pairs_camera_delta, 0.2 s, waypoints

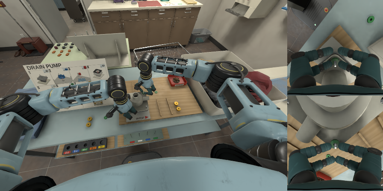R 11 -24 620, 0 58 81, -80 -48 34, 12, tips 19 -15 108, 19 14 108, -19 7 109, -19 -8 109. L -99 96 534, 0 58 82, -80 -49 34, 8, tips 19 13 109, 19 -12 109, -19 -14 108, -19 15 108. Base. Head -9 54. Camera 583, 0 -58 -82

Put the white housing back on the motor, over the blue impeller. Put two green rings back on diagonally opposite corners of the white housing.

R: position x=+1 y=+0 z=+0 grip=+11 thumb thumb_x=+0 thumb_y=-5 thumb_z=+1 index index_x=+0 index_y=+7 index_z=+1 middle middle_x=+0 middle_y=+10 middle_z=+0 ring ring_x=+0 ring_y=-10 ring_z=+0 | L: position x=+0 y=+0 z=+0 grip=+12 thumb thumb_x=+0 thumb_y=+6 thumb_z=+0 index index_x=+0 index_y=-7 index_z=+0 middle middle_x=+0 middle_y=-4 middle_z=+1 ring ring_x=+0 ring_y=+3 ring_z=+0
